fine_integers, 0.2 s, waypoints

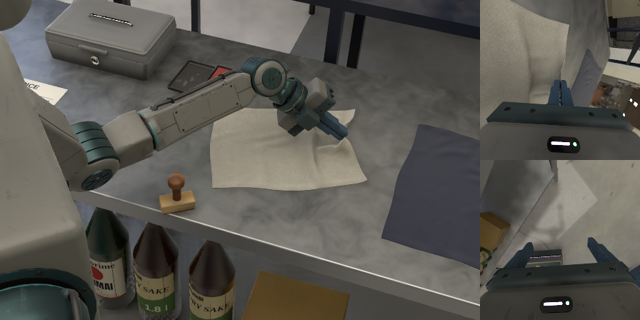R 724 -240 -15, 0 0 -100, 0 -100 0, 110. L 749 377 37, 70 -31 -64, 59 -26 76, 2. Camera 86 -509 975, 33 65 -69, 90 -42 3
72442,-23990,-1495,31397,-2,-36,11000,74909,37661,3720,19661,12781,5959,176

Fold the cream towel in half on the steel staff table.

72431,-23974,-1472,31405,0,-17,11000,75613,37401,4118,19256,12505,6234,0
